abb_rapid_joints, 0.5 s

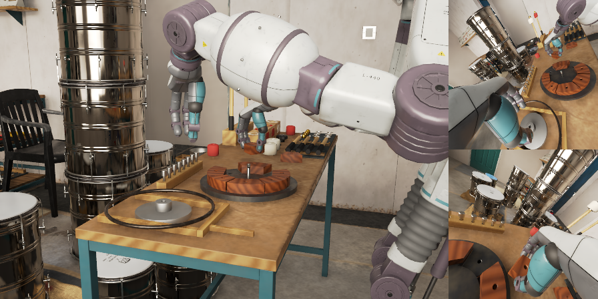R joints 16 10 -36 121 -26 -101 60, 505 -51 94, 0 -1 -100, 85 -52 1, 46, tips 21 26 153, 29 92 154, 5 93 154. L joints 10 47 10 115 73 -81 -35, 520 401 215, 0 -1 -100, -64 76 0, 50, tips 21 -23 153, 29 -93 154, 6 -93 154. Torso joints 540. Camera 103 1283 390, 34 -91 -22, -94 -35 1
T_ROB_R: MoveAbsJ [16.2,9.8,-36.2,120.5,-25.7,-101.2,60.0], vmax, fine, tool0;
T_ROB_R: g_MoveTo 46.2;
T_ROB_R: Set_thumb [21.2,26.0,152.8];
T_ROB_R: Set_index [29.4,92.2,154.3];
T_ROB_R: Set_middle [5.3,93.0,153.9];
T_ROB_L: MoveAbsJ [10.1,47.1,10.3,115.1,73.4,-80.7,-35.1], vmax, fine, tool0;
T_ROB_L: g_MoveTo 49.9;
T_ROB_L: Set_thumb [21.4,-22.8,152.9];
T_ROB_L: Set_index [29.4,-93.0,154.3];
T_ROB_L: Set_middle [5.5,-93.2,154.3];
Set_torso [539.6];

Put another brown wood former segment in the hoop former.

T_ROB_R: MoveAbsJ [14.2,15.7,-37.6,125.3,-15.0,-92.0,47.4], vmax, fine, tool0;
T_ROB_R: g_MoveTo 31.6;
T_ROB_R: Set_thumb [22.8,47.7,147.9];
T_ROB_R: Set_index [29.1,76.8,151.3];
T_ROB_R: Set_middle [5.6,85.4,152.0];
T_ROB_L: MoveAbsJ [10.1,47.1,10.2,115.0,73.3,-80.7,-35.1], vmax, fine, tool0;
T_ROB_L: g_MoveTo 50.1;
T_ROB_L: Set_thumb [21.6,-22.6,152.9];
T_ROB_L: Set_index [29.4,-92.4,154.3];
T_ROB_L: Set_middle [5.3,-93.7,154.3];
